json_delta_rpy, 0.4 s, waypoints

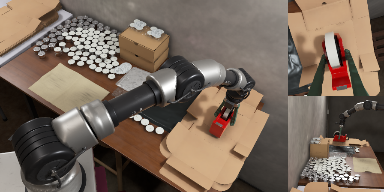R 299 -688 64, 9 -9 -99, -75 -66 -1, 59. Camera -337 -128 1042, 63 -18 -76, -20 -98 7

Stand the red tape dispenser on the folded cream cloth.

{"arm": {"position": {"x": 6.5, "y": 15.3, "z": 86.5}, "grip": 0.52}}
